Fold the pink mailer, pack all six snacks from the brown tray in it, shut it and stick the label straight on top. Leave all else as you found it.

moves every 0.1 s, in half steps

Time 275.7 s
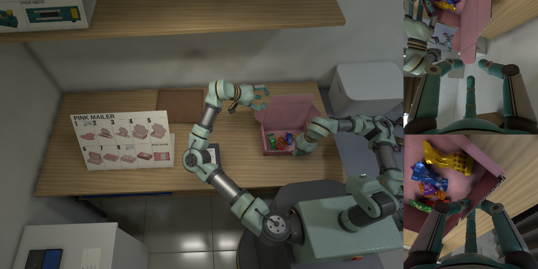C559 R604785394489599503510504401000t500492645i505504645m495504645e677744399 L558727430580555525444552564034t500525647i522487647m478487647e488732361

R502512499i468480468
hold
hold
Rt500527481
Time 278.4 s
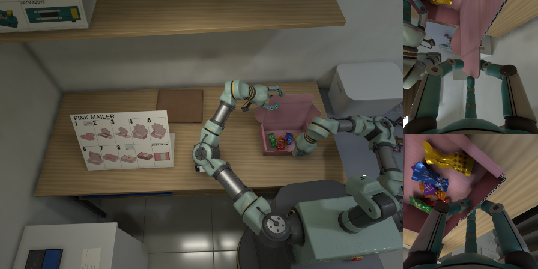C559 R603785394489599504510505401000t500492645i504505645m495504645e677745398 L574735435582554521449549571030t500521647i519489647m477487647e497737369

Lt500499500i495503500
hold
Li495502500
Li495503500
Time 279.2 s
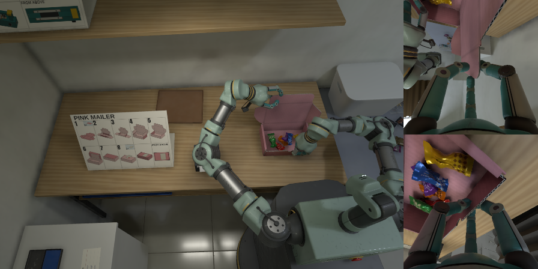C559 R603785394489599504510505401000t500492645i504505645m495504645e677745398 L574735435582554521449549571022t500521647i509495647m477487647e497737369

Li495503499
Lt500492497i492504495m509506496
Lt500480490i480512484m524514487
Lt500471482i471517471m535521475
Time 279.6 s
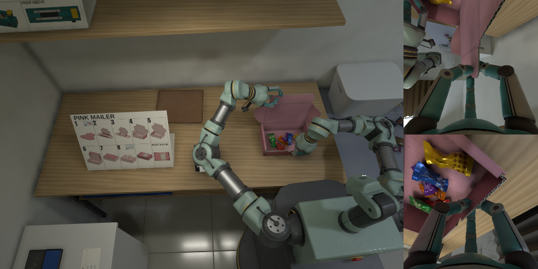C559 R603785394489599504510505401000t500492645i504505645m495504645e677745398 L574735435582554521449549571012t500517646i501499643m479487646e497737369

Lt500472482i472516471m537523472
L501502498502498501500m536522473
L502504492520498502500
L500506485543498502500
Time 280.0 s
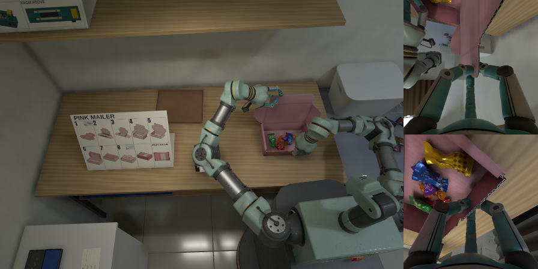C559 R603785394489599504510505401000t500492645i504505645m495504645e677745398 L575734435582552523450548572011t500516645i501500643m480488646e497738368

L500508477559500504500
L502510471565500504500
L500518463561498505500
L500528456553498503500i479518475
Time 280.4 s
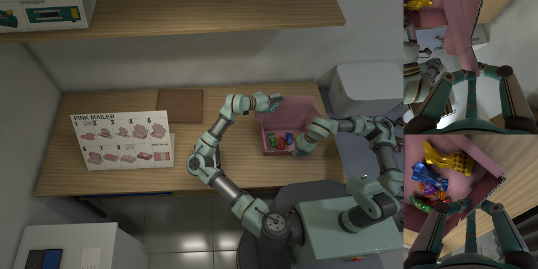C559 R603785394489599504510505401000t500492645i504505645m495504645e677745398 L575735431582542540449519584015t500515645i490498638m479493645e490747361

L500540463541498503500i485517480
L499552481532498503500
L499562502526498503500
L498564516529498502500
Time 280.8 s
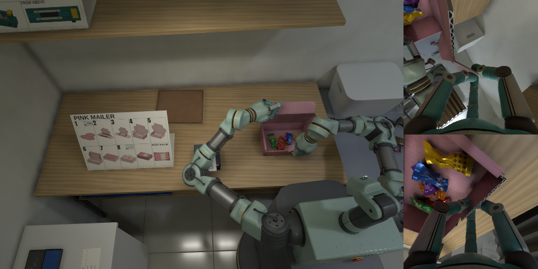C559 R604785394489599504510505401000t500492645i504505645m495504645e677745398 L575740427581532549449499586012t500509642i488499635m478498645e486756354

L498562514539498503500t500480487i487516483m539511474
L499564512549498503500i491515487m539509474
L497556510539496503500i498514495m542506475
Lt500487493i512505512m534506481
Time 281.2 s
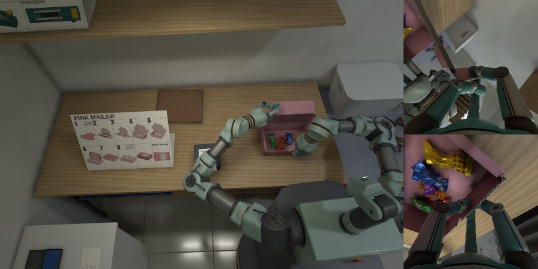C559 R604785394489599504510505401000t500492645i504504645m495504645e677745398 L575745429582518555449478583022t500503639i467506614m479502643e486766349

L497540510507498504500t500493496i521501521m529502486
Lt500497499i525499522m525500490
L500530508t500501501i523498518m520497494
Lt500502502i519497514m516496496
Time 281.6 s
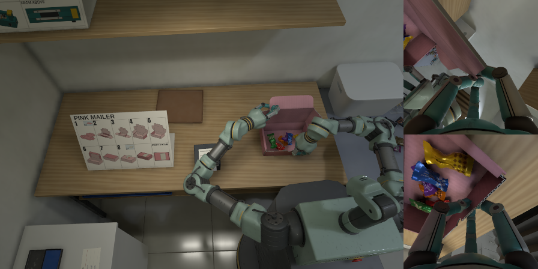C559 R603785394489599503510505401000t500492645i504505645m495504645e677745398 L574748430581517556449474582015t500507642i479507629m481500644e486768348

Lt500498499i513497510m516498495
Lt500486494i502502504m519505492
Lt500483493i500503503m519508492
Lt500482491i499504501m520508490
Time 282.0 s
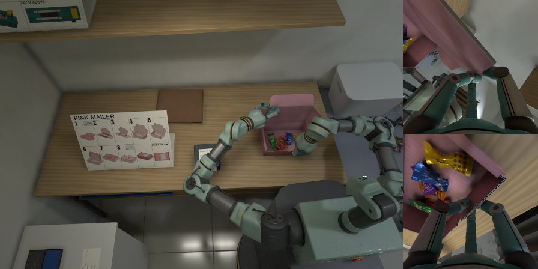C559 R603785394489599504510505401000t500492645i504505645m495504645e677745398 L574749430581517556449474582014t500512647i483506634m486495645e486768348

Lt500481489i499504499m521509488
hold
Lt500480489i499504498m522510487
Lt500479488i499503498m523511486
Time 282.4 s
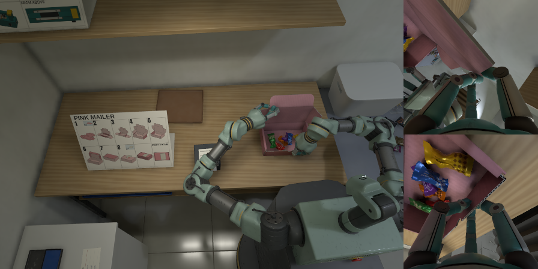C559 R603785394489599504510505401000t500492645i504505645m495504645e678745398 L574748430582516555449474582015t500512647i481509633m486494645e486768348

L504510501t500480488
L501496502t500488493i510496506m515507492
L493480502498496501500t500503498i528485513m502499499
L482472503t500512500i539479515m493495502
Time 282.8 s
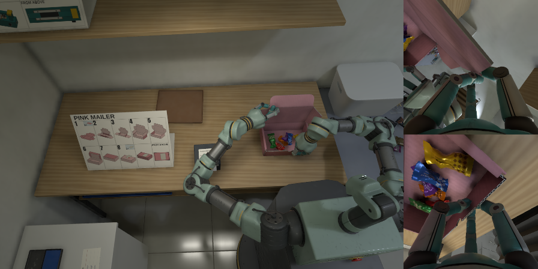C559 R603785394489599503510505401000t500492645i504505645m495504645e678745398 L574748430582517555450475583013t500512646i484507632m488493645e486768348

L466468503t500513500i539480514m490494502
L451472497t500510500i535483510m492497501
L442474492494498500500t500506500i521491504
L444472491471500500500t500501500i504498501m499500500
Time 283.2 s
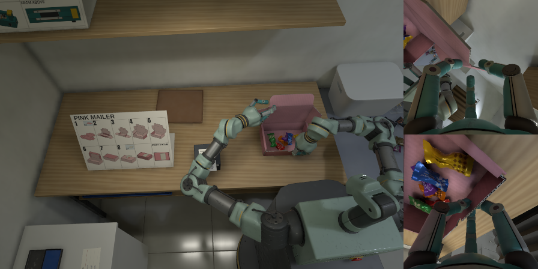C559 R603785394489599503510505401000t500492645i504505645m495504645e677745398 L567743430581517556448475582037t500526646i525486647m479488646e483764345

L454468493444500499500t500498500i496502499
L465464500425502500500i494503499
L471462506417500499500
L481460515415500499500i498501500
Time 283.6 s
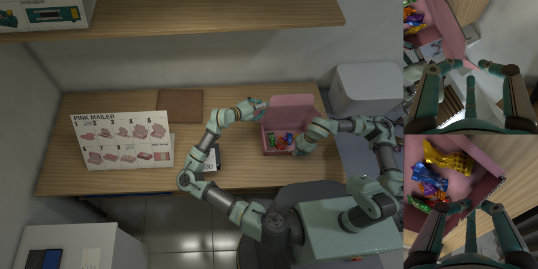C559 R603785394489599504510505401000t500492645i504505645m495504645e678745398 L559739429581536546449506586033t500524646i522487646m479488646e481752349

L493460525415500499500
L504464537415500499500
L511468541417500499500
L515472542419500500500
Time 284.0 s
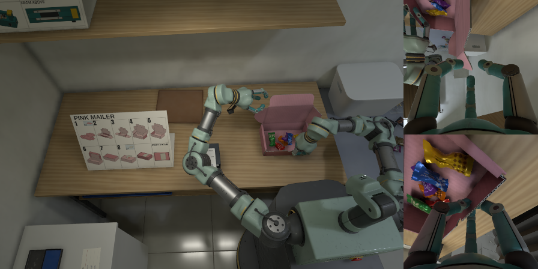C559 R603785394489599503510505401000t500492645i504505645m495504645e677745398 L559734434582552524449547572032t500524646i521488646m479488646e490736362

L516474540425502502500
L512478530437500501500
L509482521456500500500
L506488514469498500500
